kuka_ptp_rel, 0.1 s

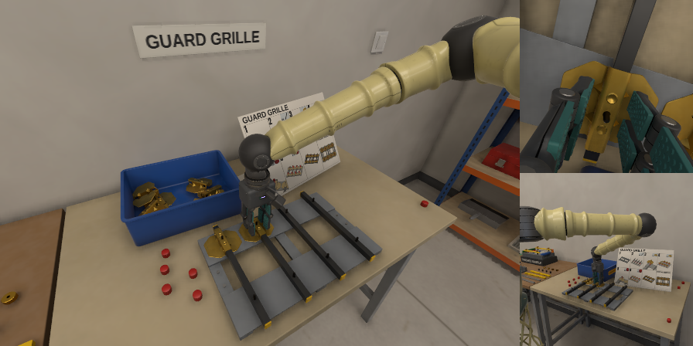R joints 80 81 72 114 77 65 73, 554 -503 45, 0 0 -100, 60 80 0, 36. Torso joints 749. Base. Camera 374 -73 555, 30 -75 -58, -92 -38 1

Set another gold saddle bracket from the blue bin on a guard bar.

PTP_REL {A1 0.09, A2 0.06, A3 0.03, A4 0.02, A5 0.08, A6 0.10, A7 -0.08}
